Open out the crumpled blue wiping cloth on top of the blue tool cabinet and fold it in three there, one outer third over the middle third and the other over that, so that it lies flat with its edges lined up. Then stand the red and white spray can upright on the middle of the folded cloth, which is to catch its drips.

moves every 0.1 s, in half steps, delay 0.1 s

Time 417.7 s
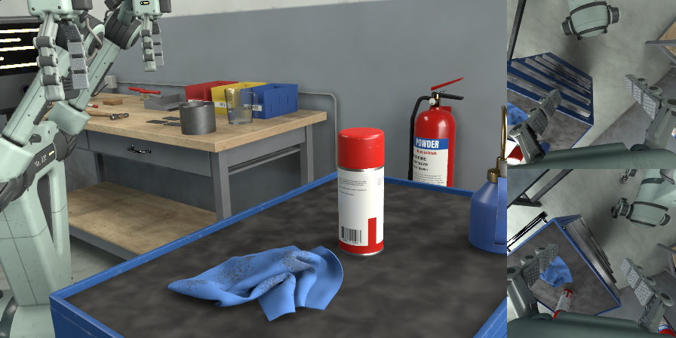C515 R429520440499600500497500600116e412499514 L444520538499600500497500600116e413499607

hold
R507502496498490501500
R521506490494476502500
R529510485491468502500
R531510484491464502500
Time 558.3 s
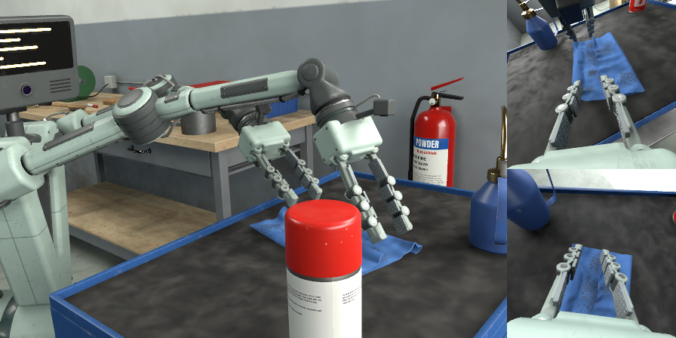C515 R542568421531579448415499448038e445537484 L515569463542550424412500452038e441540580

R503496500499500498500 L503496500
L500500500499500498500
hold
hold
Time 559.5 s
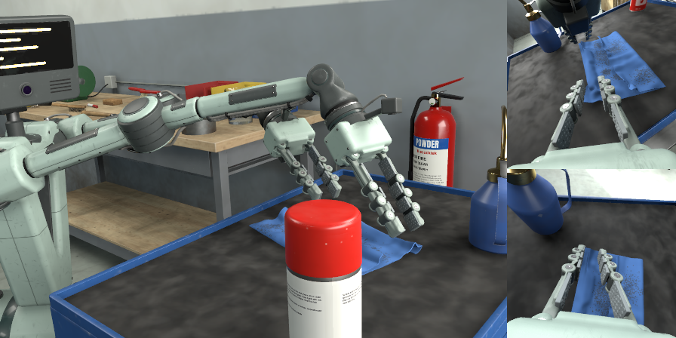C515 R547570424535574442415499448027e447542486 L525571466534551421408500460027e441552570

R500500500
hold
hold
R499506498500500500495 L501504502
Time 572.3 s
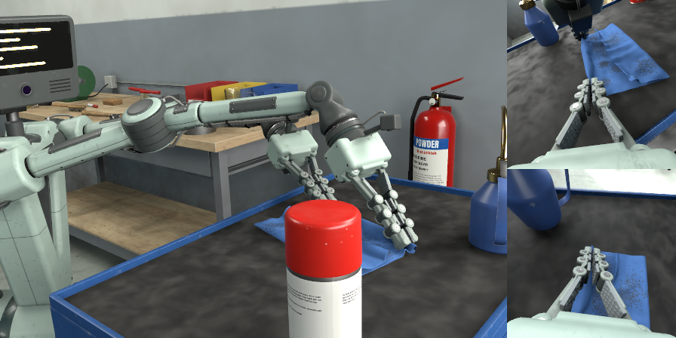C515 R547576424535574442415500448002e447542490 L525577467534551421408499460003e443554574

R496476495 L493472495500498500500
R493474495 L492472497
R493480495 L489478496500496500500
R492484494501500502500 L488484495
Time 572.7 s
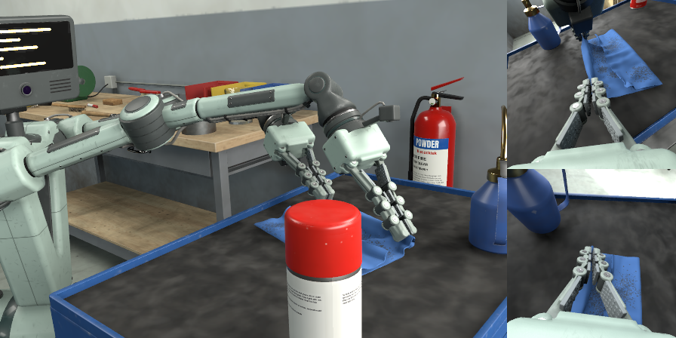C515 R546571423535574443415500448002e446540489 L524571466535551422409499458003e442550575

R488486492503500503500 L485484492500498500500
R489488491 L485486492500498500500
R491488492501500502500 L485484495500496500500
R489488491503500503500 L485486495
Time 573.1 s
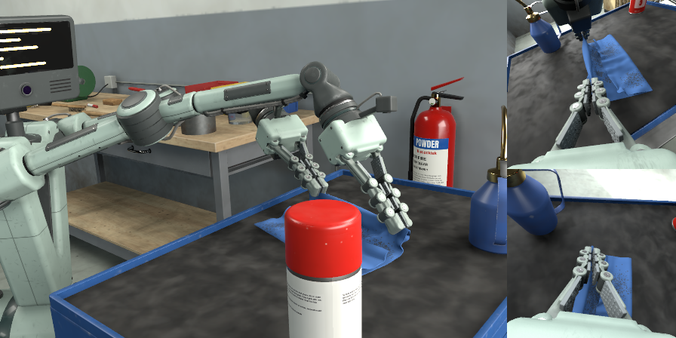C515 R544568421534575444415499448002e445538488 L520568465537551423410499456003e442546576

R487490488 L482488492500498500500
R485494489503500500500 L479494489503498500500
R484496490503500500500 L479494489503496500500
R484496488503500503500 L477494489
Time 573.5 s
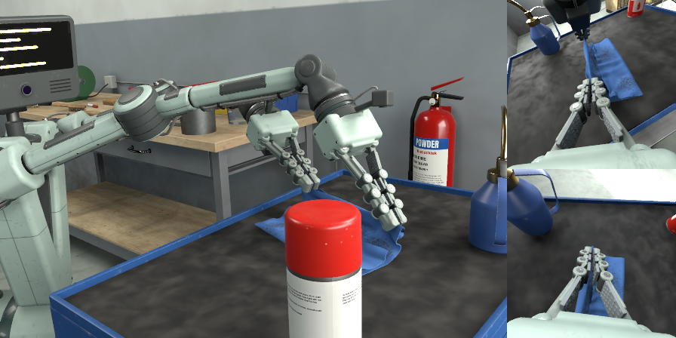C515 R541566419533577445415500448002e444535489 L516565463539552424411500454003e441541576

R484496488 L478496490501498502500
R485498489501500502500 L481496490501498502500
R486500491503500500500 L481502490500498500500
R488504489 L482506492500496500500
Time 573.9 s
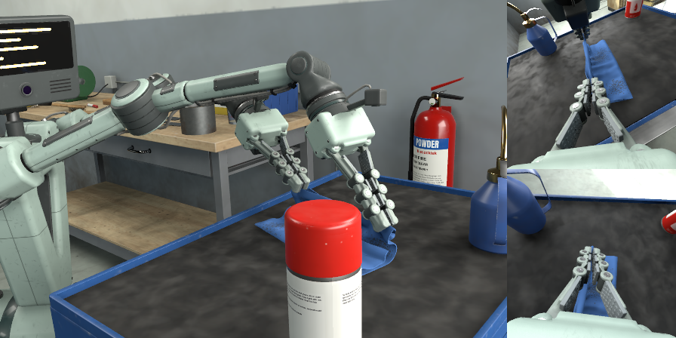C515 R537565417532578447415499448002e443533489 L512565460541552425412499452003e439538576

R488508489503500503500 L483508493
R488508489e495490494 L482508492501498502500
R487508488501500502500e495488497 L483508493500496500500
R487506488501500502500e497494500 L482508492
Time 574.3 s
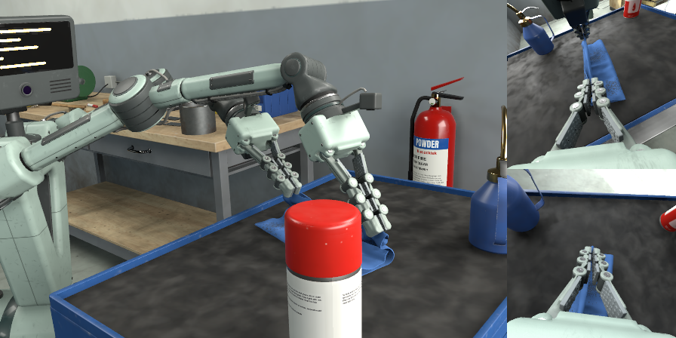C515 R534567414531580448415499448002e442531489 L508566458542552426414499450003e438535576

R489510491501500502500 L485514495
R492516491501502502500 L488520495501500502500
R492518491501500502500 L488524495
R491520492501500502500 L488522495
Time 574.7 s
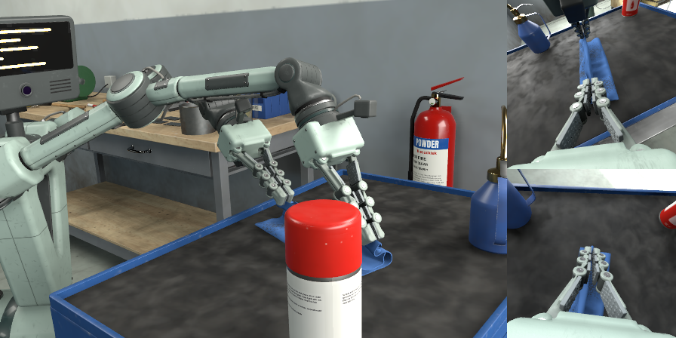C515 R532569413530581449415499448002e442530489 L505570456543552426414499449002e437534576

L492512497
L497504500
hold
hold
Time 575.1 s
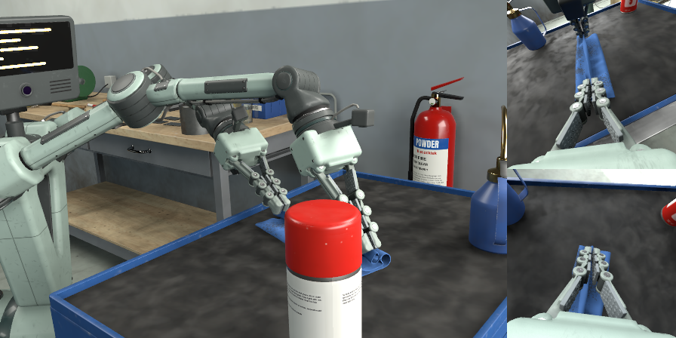C515 R531571412530581450415499448002e442530490 L504572456543552426414499449002e437533575

R499502498500500500536 L496502498500500500536
R497504497 L495504497
R496504495 L495502497
R495502497 L493500498
